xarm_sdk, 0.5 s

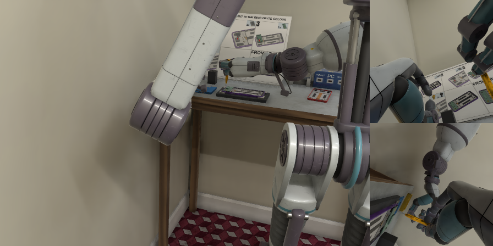R 523 287 934, 85 50 -14, -50 87 2, 1, tips 21 46 153, 33 66 154, 9 68 154. L 617 390 904, 88 -31 -36, -41 -11 -91, 3, tips 24 -41 133, 27 -75 135, 9 -54 93. Base. Camera -870 237 1254, 92 13 -37, 16 -99 3
right.set_servo_cartesian([523.4, 287.4, 934.1, 172.5, 81.6, -157.3])
right.set_gripper_position(7)
right.move_thumb(21.4, 45.7, 152.9)
right.move_index(33.4, 66.4, 154.4)
right.move_middle(9.0, 67.7, 154.2)
left.set_servo_cartesian([616.7, 389.7, 903.8, -111.5, -12.9, -104.2])
left.set_gripper_position(19)
left.move_thumb(24.0, -41.4, 132.9)
left.move_index(26.8, -74.6, 134.9)
left.move_middle(8.6, -54.3, 92.6)
base.move(0.0, 0.0, 0.0)

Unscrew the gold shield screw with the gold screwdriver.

right.set_servo_cartesian([521.0, 284.9, 933.4, 172.7, 81.6, -155.9])
right.set_gripper_position(0)
right.move_thumb(23.3, 57.3, 149.1)
right.move_index(32.0, 60.3, 152.2)
right.move_middle(8.5, 62.4, 151.3)
left.set_servo_cartesian([616.9, 390.0, 903.8, -111.5, -12.9, -104.2])
left.set_gripper_position(22)
left.move_thumb(24.0, -41.5, 132.4)
left.move_index(26.7, -75.1, 135.0)
left.move_middle(8.6, -54.4, 92.0)
